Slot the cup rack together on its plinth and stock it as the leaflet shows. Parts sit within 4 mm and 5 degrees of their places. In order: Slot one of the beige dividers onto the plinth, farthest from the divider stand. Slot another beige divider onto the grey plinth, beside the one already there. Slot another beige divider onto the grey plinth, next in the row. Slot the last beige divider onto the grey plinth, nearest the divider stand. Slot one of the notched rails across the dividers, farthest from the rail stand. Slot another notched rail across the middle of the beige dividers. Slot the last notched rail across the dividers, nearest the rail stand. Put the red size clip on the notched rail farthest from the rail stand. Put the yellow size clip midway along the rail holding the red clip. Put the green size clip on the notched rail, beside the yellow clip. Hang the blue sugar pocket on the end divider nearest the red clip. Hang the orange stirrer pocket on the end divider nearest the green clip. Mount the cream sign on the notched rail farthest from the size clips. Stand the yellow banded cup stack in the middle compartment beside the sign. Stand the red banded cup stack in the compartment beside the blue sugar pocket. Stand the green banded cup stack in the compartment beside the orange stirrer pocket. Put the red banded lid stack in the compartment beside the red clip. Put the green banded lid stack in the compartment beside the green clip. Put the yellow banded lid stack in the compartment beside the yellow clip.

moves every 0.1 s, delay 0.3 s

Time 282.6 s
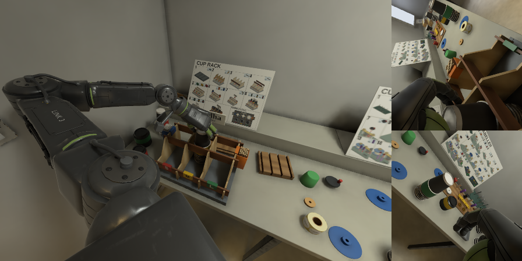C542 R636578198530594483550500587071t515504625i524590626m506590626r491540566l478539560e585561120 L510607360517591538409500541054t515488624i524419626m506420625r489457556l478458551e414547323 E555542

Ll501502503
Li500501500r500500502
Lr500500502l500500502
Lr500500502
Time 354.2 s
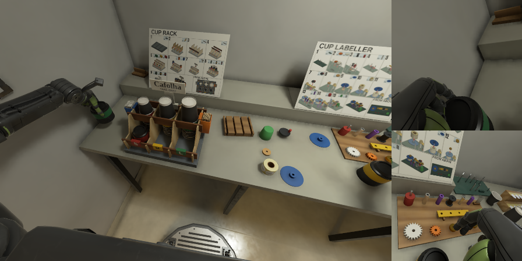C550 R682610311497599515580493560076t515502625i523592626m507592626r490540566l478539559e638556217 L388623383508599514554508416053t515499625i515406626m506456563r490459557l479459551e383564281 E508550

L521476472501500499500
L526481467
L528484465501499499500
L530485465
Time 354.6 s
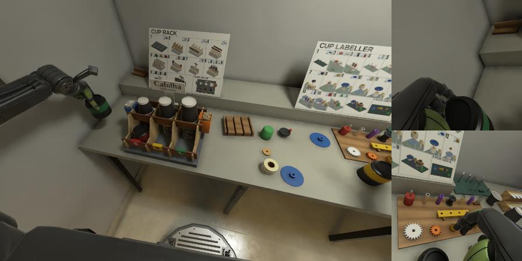C550 R682610311497599515580493560076t515502625i523592626m507592626r490540566l478539559e638556217 L393608376508599515554508416053t515499625i515406626m506455563r490458556l478459551e380558276 E508550

L531485466
L533485467501500500500
L535487470501499499500
L539490473501499499500
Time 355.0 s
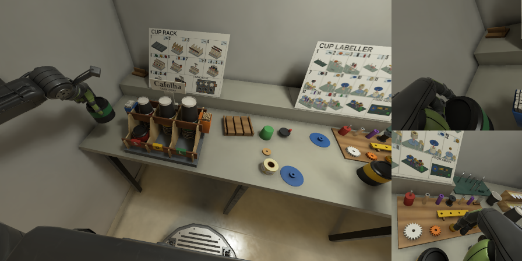C550 R682610311497599515580493560076t515502625i523592626m507592626r490540566l478539559e638556217 L406601362509598517555509417053t515499625i515406626m506455563r490458556l478459551e376556268 E508550

L542494478501500499500
L544497482501500499500
L546499485501500499500e513502530
L548500486501500499500
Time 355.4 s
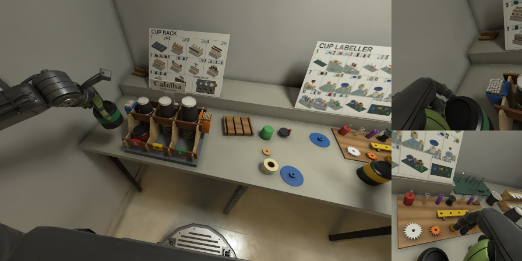C550 R682610312497599515580493560076t515502625i523592626m507592626r490540566l478539559e638556217 L419596351509598519556511418053t515499625i515406626m506455563r490458556l478459551e375556266 E508550

L548498487502499499500
L548498487
L547498487501500500500
L547499486502500500500e538504542
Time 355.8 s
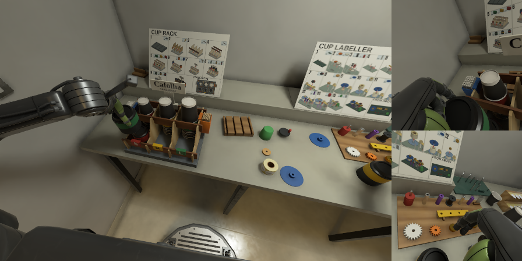C550 R682610311497599515580493560076t515502625i523592626m507592626r490540566l478539559e638556217 L442596344510597521556512418053t515499625i515406626m506455563r490458556l478459551e380557278 E508550

Re500499500 L546499487502499499500e542498541
L546498488e545487538
Re500503499 L544498488501500499500t502488500i500511501r500499499e547478534
L542495489502500499500e547470529
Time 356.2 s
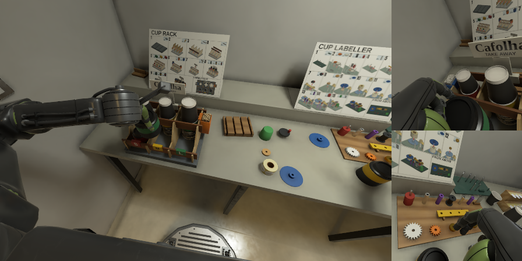C550 R682611311497599515580493560076t515502625i523592626m507592626r490540566l478539559e638557217 L462597339510596524557514419053t515499625i515406626m506455563r490458556l478459551e394561296 E508550

Re500506499 L536499489501500500500e544474522
L530497493e539474515
Re500506499 L520507497500499500500e527483508
L512507503e518485504
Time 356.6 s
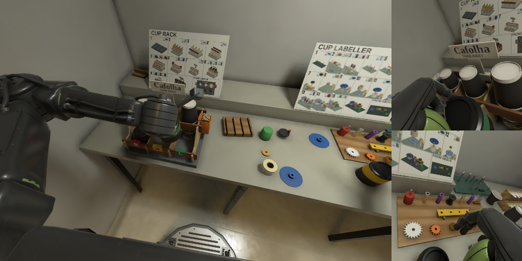C550 R682612311497599515580493560076t515502625i523592626m507592626r490540566l478539559e637557217 L481597334511596527558516420053t516499624i515406626m506455563r490457556l478459551e413554311 E508550

L505513506t499488501e510490502
L502511507e507490501
L501511506
L500511504
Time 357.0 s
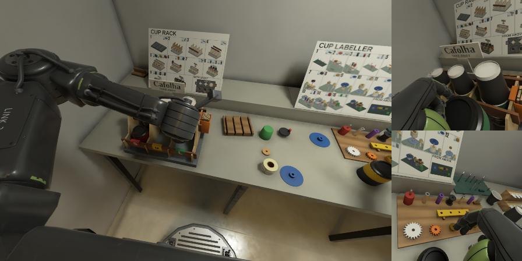C550 R681610311497599515580493560076t515502625i523592626m507592626r490540566l478539559e637556217 L489597334510596527559516421053t517499624i515406626m506455563r490457556l478459551e425543315 E508550

L499510502
L498509501
L498508501
L498507501
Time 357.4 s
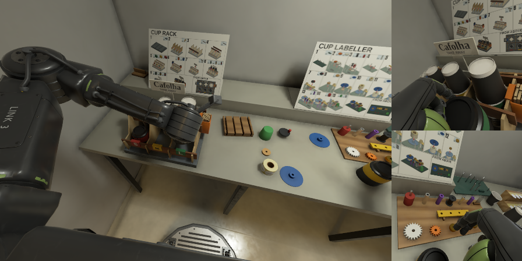C550 R681611311497599515580493560076t515502625i523592626m507592626r490540566l478539559e637556217 L490603337510596527559516421053t515499625i515406626m506455563r490457556l478459551e427543316 E508550

hold
hold
hold
L500501499
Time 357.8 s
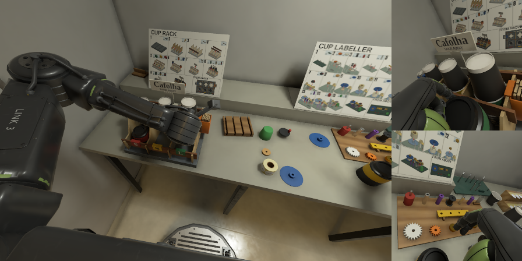C550 R681610311497599515580493560076t515502625i523592626m507592626r490540566l478539559e637556217 L490607338510596527559516421053t515499625i515406626m506455563r490457556l478459551e427545316 E508550

L500503500
L500505500
L500505500
L500506500500500499500e503500501
L499505501
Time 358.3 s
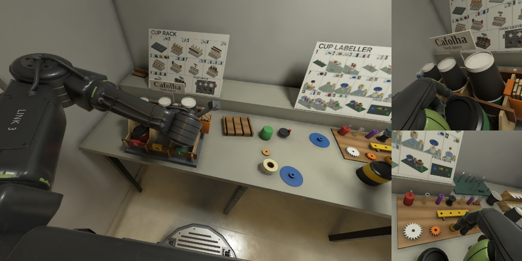C550 R681610311497599515580493560076t515502625i523592626m507592626r490540566l478539559e637556217 L490608338510596527559516421053t515499625i515406626m506455563r490457556l478459551e428546316 E508550

L499504501
L499505500
L499505500
L499505500
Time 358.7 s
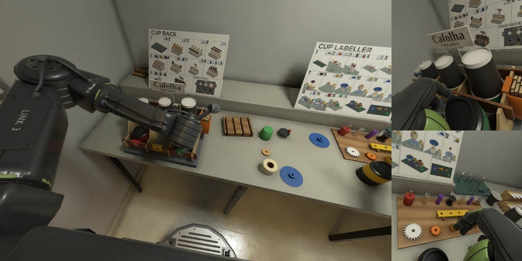C550 R681611311497599515580493560076t515502625i523592626m507592626r490540566l478539559e637556217 L491611338511596527559516421053t515499625i515406626m506455563r490457556l478459551e428547317 E508550

L499504500
L499504499
L499503499
L499503500
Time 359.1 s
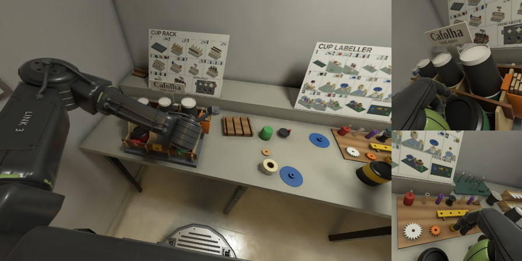C550 R681611311497599515580493560076t515502625i523592626m507592626r490540566l478539559e637556217 L491613339511596527559516421053t515499625i515406626m506455563r490457556l478459551e429549317 E508550

hold
hold
L499499499
hold
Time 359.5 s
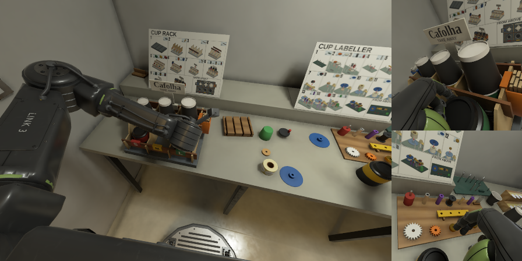C550 R681611311497599515580493560076t515502625i523592626m507592626r490540566l478539559e637556217 L491615339511596527559516421053t515499625i515406626m506455563r490457556l478459551e429550317 E508550

hold
L499501500
L500503500
L500505500500499500500
L499506500
L499507501500499500500
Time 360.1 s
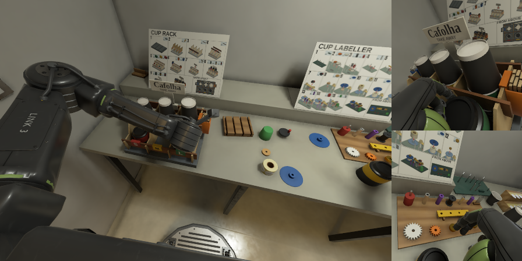C550 R681611311497599515580493560076t515502625i523592626m507592626r490540566l478539559e637556217 L491616339511596527559516421053t515499625i515406626m506455563r490457556l478459551e429550317 E508550

L499507501500499500500
L499506500500499500500
L499506500500499500500
L499507500500499499500
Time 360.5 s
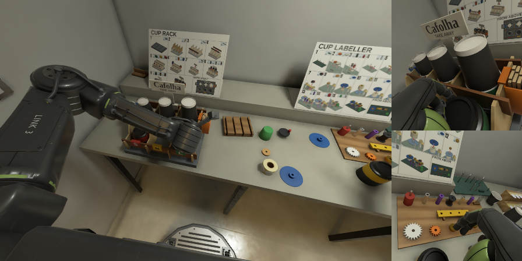C550 R681611311497599515580493560076t515502625i523592626m507592626r490540566l478539559e637556217 L491619340510596527560516422053t515499625i515406626m506455563r490457556l478459551e430552317 E508550

L499507499500499499500
L498506500500499500500
L498506500e504501501
L499505500499500500500
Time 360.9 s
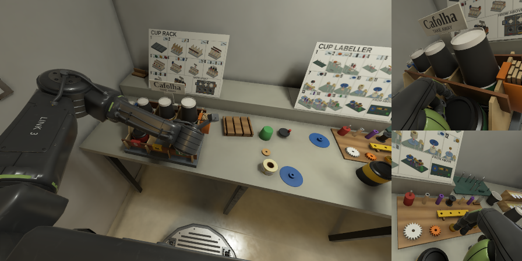C550 R681611311497599515580493560076t515502625i523592626m507592626r490540566l478539559e637556217 L491622340511596527561515423053t515499625i515406626m506455563r490457556l478459551e431555318 E508550

L499503500498500500500
L500501500498500500500
L500501500498500500500
L500501500498500501500
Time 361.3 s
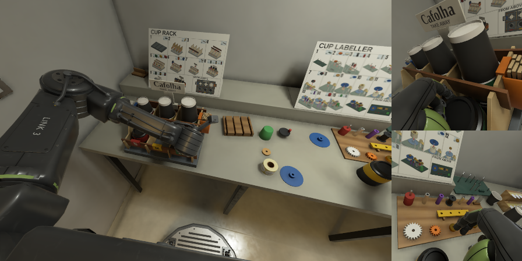C550 R681610311497599515580493560076t515502625i523592626m507592626r490540566l478539559e637556217 L491625340510596526562515423053t515499625i515406626m506455563r490457556l478459551e431555318 E508550

L499502500498500501500
L499502500498500500500
L499501500498500500500
L499501500498500500500
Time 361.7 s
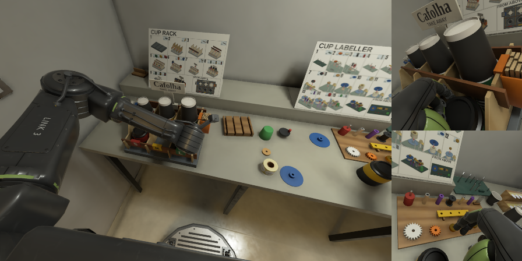C550 R681610311497599515580493560076t515502625i523592626m507592626r490540566l478539559e637556217 L491625341509597524562513422053t515499625i515406626m506455563r490457556l478459551e432555318 E508550

L499501500498500501500
L499502500497500501500
L499501500
L499501500498500500500
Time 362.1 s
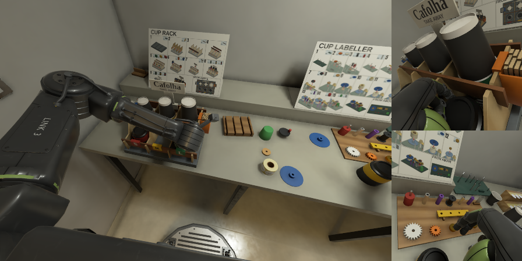C550 R681610311497599515580493560076t515502625i523592626m507592626r490540566l478539559e637556217 L491627341509598520562511422053t515499625i515406626m506455563r490457556l478459551e432556318 E508550

hold
L500501500498500500500
L499501500
L499501499499500500500
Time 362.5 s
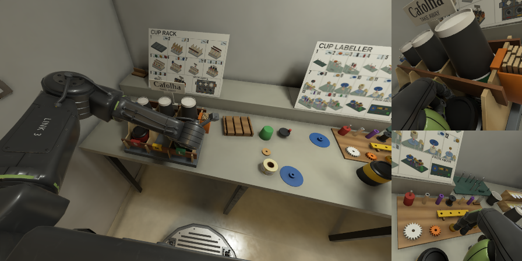C550 R681610311497599515580493560076t515502625i523592626m507592626r490540566l478539559e637556217 L491628341508598517562508422053t515499625i515406626m506455563r490457556l478459551e432556318 E508550

L499500499499500501500
hold
hold
hold
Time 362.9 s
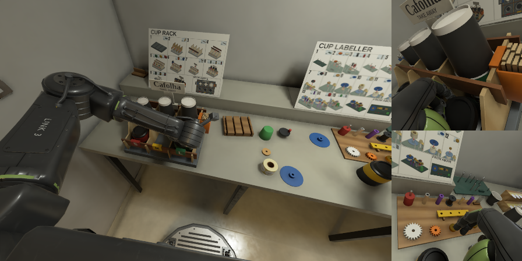C550 R681610311497599515580493560076t515502625i523592626m507592626r490540566l478539559e637556217 L491629341507599515562507421053t515499625i515406626m506455563r490457556l478459551e432556318 E508550

L498500500t499494501i500505501
Lt501500500i500501500
Lt500502500i500498500
Lt500503500i500497500
Lt500502500
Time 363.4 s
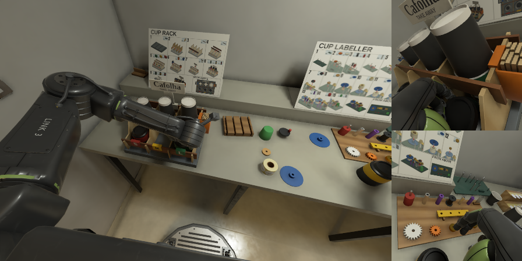C550 R681610311497599515580493560076t515502625i523592626m507592626r490540566l478539559e637556217 L491629341507599514561507421054t515499625i515405626m506455563r490457556l478459551e432556318 E508550

Lt500503500m500500501r500500501l500500501
L499500499i500501500m500501502r500501502
L499499499
L499496499l500501501
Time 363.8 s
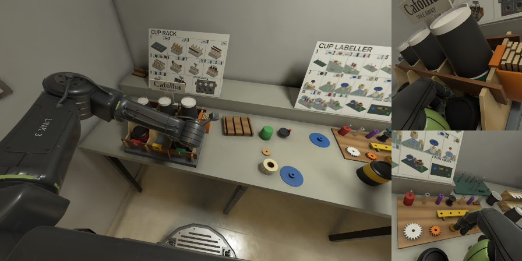C550 R681610311497599515580493560076t515502625i523592626m507592626r490540566l478539559e637556217 L491629341507599514561507421059t515502625i515402626m506455563r490457556l478459551e432556318 E508550

L499494499
L499493499t501502500
L498492499t500501500m500500503r500500502l501501502
L499491499i500499500m500500506l501502503
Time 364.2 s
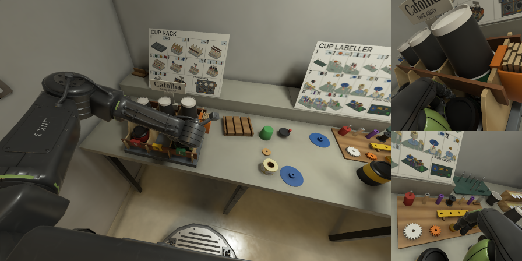C550 R681610311497599515580493560076t515502625i523592626m507592626r490540566l478539559e637556217 L491629341507599514561507421059t515503625i515403626m506456565r490458558l478459552e432556318 E508550

L499489498m500500506r500501506l501501505
L500487497m500500505e501490500
Re500499501 L500484497i500499500m500501504r500501505
L500481496l500500502
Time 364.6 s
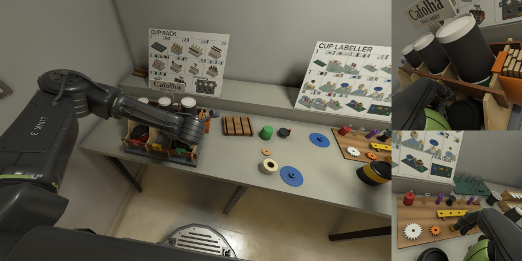C550 R681610311497599515580493560076t515502625i523592626m507592626r490540566l478539559e637556217 L491626341507599514561507421061t515505625i515403626m506456568r490459559l479461554e431555318 E508550

L500477497
L498478496
L498475495l500500501
L499476495
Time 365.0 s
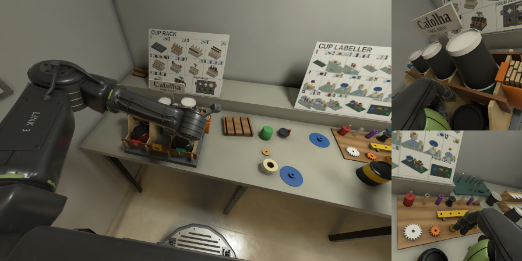C550 R681610312497599516580493560076t515502625i523592626m507592626r490540566l478539559e637556217 L491619340507599515561507421061t515505625i515401626m506457574r490460565l479461558e431550318 E508550

L499480496
L499486498
L499492500
hold
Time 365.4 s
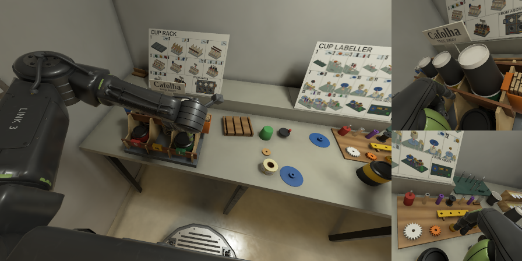C550 R681610311497599515580493560076t515502625i523592626m507592626r490540566l478539559e637556217 L491609339507599514561507421061t515505625i515401626m506457574r490460566l479461560e430545317 E508550

hold
hold
Rm500499499
Rt500497500i498504500m499485496
Rt500492500i495509500m498465482
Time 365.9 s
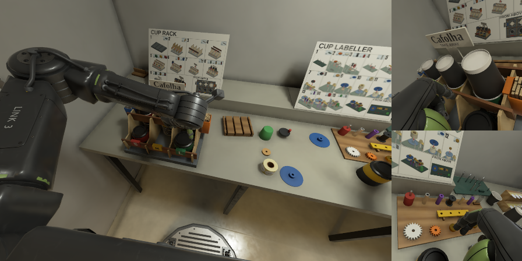C550 R681610311497599515580493560076t515502625i523592626m507592626r490540566l478539559e637556217 L491606338507599514561507421061t515505625i515401626m506457574r490460566l479461560e429543316 E508550

Rt500488499i493511498m499458463
Rt500490498i494508497m501469455
hold
hold
Rm500499496
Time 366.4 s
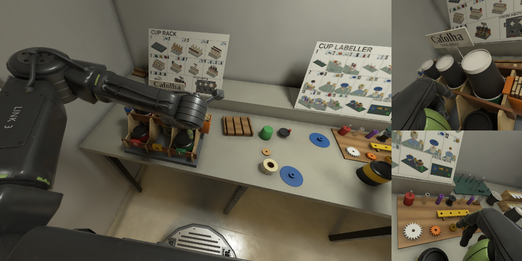C550 R681610311497599515580493560071t515494625i519602625m505557607r490540566l478539559e637556217 L491606338507599514561507421061t515505625i515401626m506457574r490460566l479461560e429543316 E508550

hold
Rt500503501i500501499
R499500499 L496498498
R499503499 L493498498500501500500
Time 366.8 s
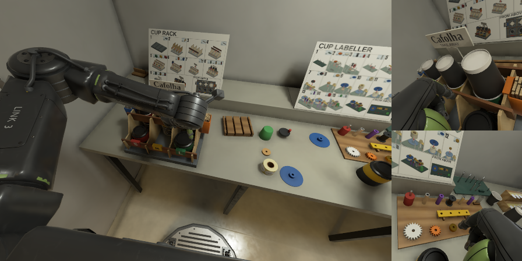C550 R681610311497599515580493560069t515488623i515601625m506544575r490540566l478539559e637556217 L491606338507599514561507421061t515505625i515401626m506457574r490460566l479461560e429543316 E508550

R499508499 L486498498499503500500
R499512499 L480498498499505500500
R499514499 L471497498499506501500
R499515499501501500500 L464498498499508502500e461495482
R499515499 L458498497498510502500
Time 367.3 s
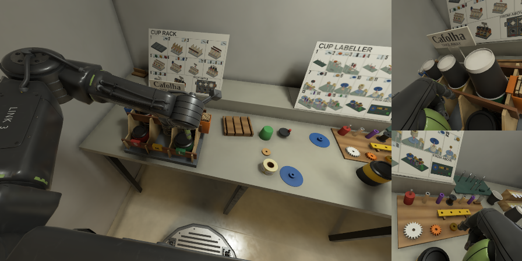C550 R681612311497599515580493560065t515491624i515598626m506544575r490540566l478539559e637556217 L489605338507599513560507420061t515505625i515401626m506457574r490460566l479461560e426543315 E508550

R499516499 L454497496498511502500
R499516499 L452499495498511501500
R499515499 L453503494498511502500e450506456
R499514499 L455508491498511502500
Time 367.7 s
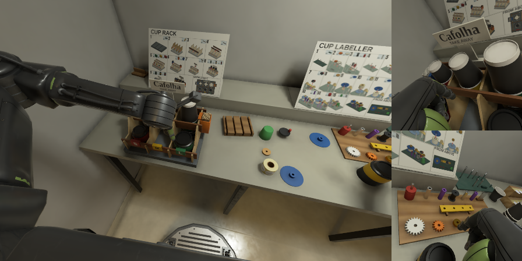C550 R682618311497599516580493559064t515491624i515598626m506544575r490540566l478539559e638556218 L477605337506599511552506415061t515505625i515401626m506457574r490460566l479461560e409541307 E508550

R499513499 L457513488498511502500
R498513499 L458519486498511502500
R498511499 L460523484499510502500
R499510500 L462524482499509502500
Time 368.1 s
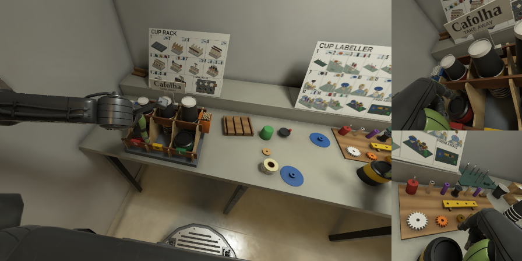C550 R682626311497599516580493559064t515491624i515598626m506544575r490540566l478539559e638556221 L455606334505600507535504406061t515505625i515401626m506457574r490460566l479461560e388544289 E508550

R499511500 L463524481498509501500
R499510499 L465523482498509501500
R499507499 L467522485499508502500
R500504500 L472519488499507502500
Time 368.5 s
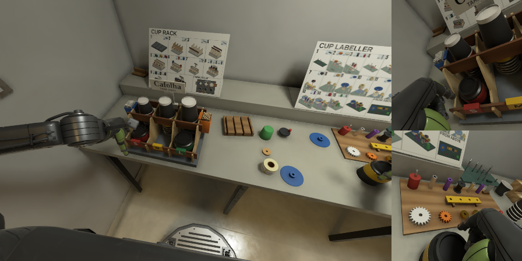C550 R682632311497599516580493559064t515491624i515598626m506544575r490540566l478539559e638556223 L438615328503600504520503402061t515505625i515401626m506457574r490460566l479461560e375553265 E508550

L478515490499505501500
L485510493499504500500
L491506495
L496502498500501500500
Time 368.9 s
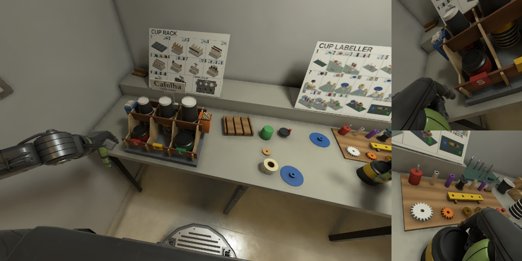C550 R682636311497599516580493559064t515491624i515598626m506544575r490540566l478539559e639556226 L425625321501600501508501400061t515505625i515401626m506457574r490460566l479461560e371558245 E508550

hold
R499499500
hold
hold
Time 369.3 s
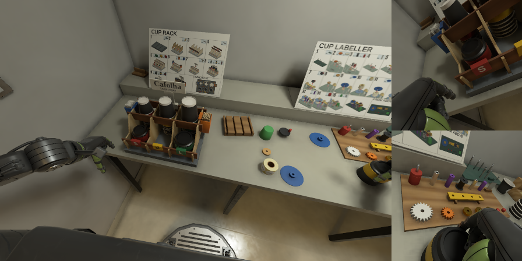C550 R682636312497599516580493559064t515491624i515598626m506544575r490540566l478539559e639556226 L420628319500600500504500400061t515505625i515401626m506457574r490460566l479461560e371558239 E508550

hold
hold
L500500500
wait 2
R502499500
R503499501
R502499501
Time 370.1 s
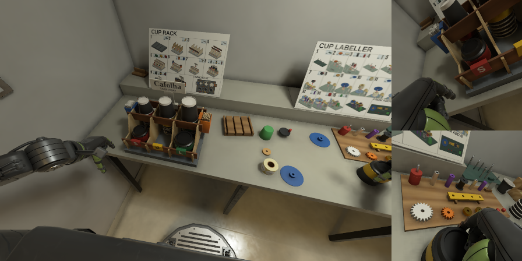C550 R682636312497599516580493559064t515491624i515598626m506544575r490540566l478539559e639556226 L421628319500600500504500400061t515505625i515401626m506457574r490460566l479461560e371558240 E508550

hold
hold
hold
Rt501507500i500499499
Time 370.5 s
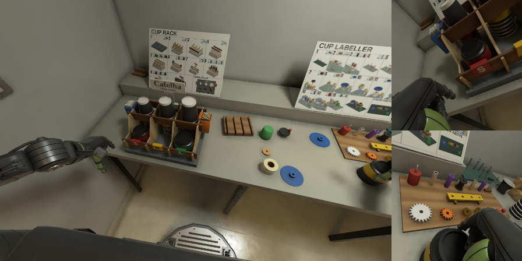C550 R683636312497599516580493559064t515491624i515598626m506544575r490540566l478539559e639556226 L421628319500600500504500400061t515505625i515401626m506457574r490460566l479461560e371558240 E508550

Ri500499499
Rt500506500i500500499
Rt500506500i500503498
Rt500507500i500504498
Rt500507500i500508498
Rt500504501i500504499m500500499
Rt500506501i500496501m500500497r500500498l501500498
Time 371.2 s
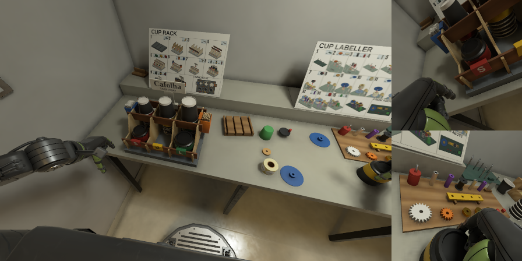C550 R683636312497599516580493559053t515500624i515593627m506543575r490540566l478539559e639556226 L421628319500600500504500400061t515505625i515401626m506457574r490460566l479461560e371558240 E508550

Rt500508501i500489502r500500497
Rm500500497l501500497
Rt500509500m500500497r500500497
R500498500m500500497r500500497l501500498
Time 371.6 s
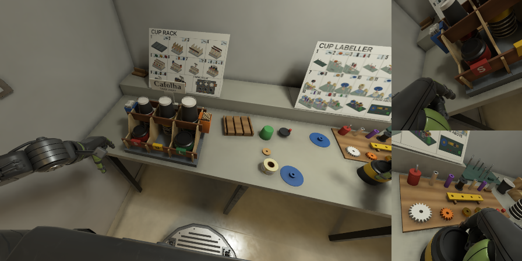C550 R683636312497599516580493559050t515504625i515595627m506544573r490540565l479539558e638556226 L421628319500600500504500400061t515505625i515401626m506457574r490460566l479461560e371558240 E508550

R500495500m500500497l500500498
R500492500m500500497r500500497l500500498
R499490500
R499486500m500500497r500501497l500501498 L499500500
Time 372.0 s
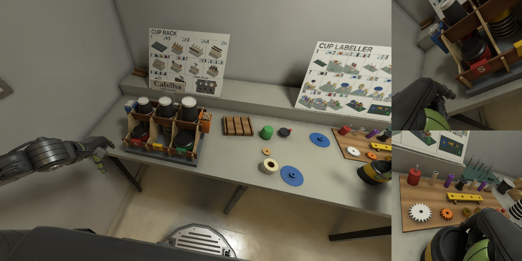C550 R683635312497599516580493559049t515504625i515593627m506544569r490540561l479539555e639556226 L421628319500600500504500400061t515505625i515401626m506457574r490460566l479461560e371558240 E508550

R499480500
R500474500m500500497r500501498l500501498
R500469500
R499466500
